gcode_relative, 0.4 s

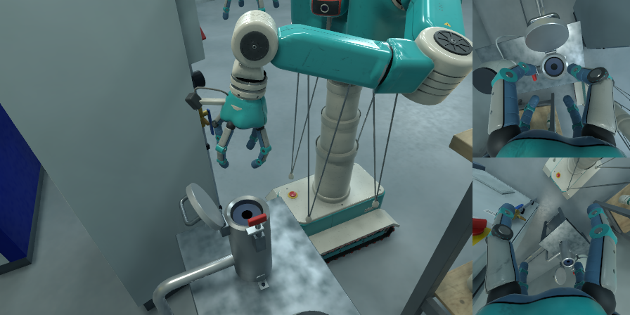R 353 28 1132, 0 0 -100, 0 100 0, 126, tips 0 -73 123, 72 0 123, 0 72 123, -72 0 123. L 553 416 1005, 22 -3 -98, 51 -85 14, 66, tips 0 41 123, 39 0 123, 0 -39 123, -39 0 123. Camera 685 862 1394, -21 -73 -65, -93 35 -10

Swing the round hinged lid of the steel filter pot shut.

T1 G91 G1 X0.5 Y0.0 Z0.5
T2 G91 G1 X73.5 Y-8.5 Z-37.4 A-1.4 B-3.5 C9.1 S66.6
